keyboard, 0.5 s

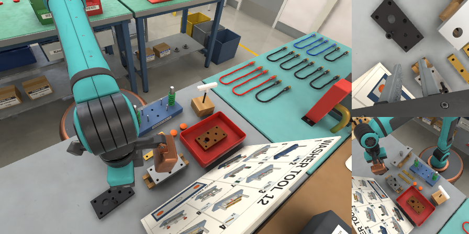R -95 467 180, 0 100 0, -18 0 98, 26. Camera 575, 5 77 63, 100 -6 0

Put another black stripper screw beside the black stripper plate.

> d28 r1 w23 e18
